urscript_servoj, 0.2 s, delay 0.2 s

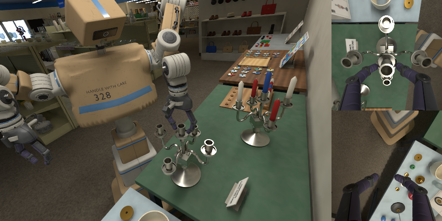R joints 145 52 -123 133 -77 30 115, 288 -326 261, 0 0 -100, 62 78 1, 36, tips 0 -27 146, 0 26 146. L joints 143 0 -148 95 -29 47 -145, 420 153 260, 0 0 -100, -86 -51 0, 39, tips 0 28 146, 0 -28 147. Torso joints 485. Base. Camera 833 -74 637, -78 33 -53, 45 88 -12
servoj([2.5329, 0.9000, -2.1401, 2.3293, -1.3428, 0.5288, 2.0022]) # right
rq_move(182) # right
set_thumb([0.000, -0.027, 0.146]) # right
set_index([0.000, 0.026, 0.146]) # right
servoj([2.4887, 0.0016, -2.5759, 1.6569, -0.5138, 0.8170, -2.5384]) # left
rq_move(175) # left
set_thumb([0.000, 0.028, 0.146]) # left
set_index([0.000, -0.028, 0.147]) # left
set_torso([0.485])
set_base([0.000, 0.000, 0.0000])

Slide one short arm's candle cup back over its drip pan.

set_index([0.000, 0.027, 0.146]) # right
servoj([2.4581, 0.0317, -2.5079, 1.6373, -0.6253, 0.8079, -2.4362]) # left
set_thumb([0.000, 0.029, 0.146]) # left
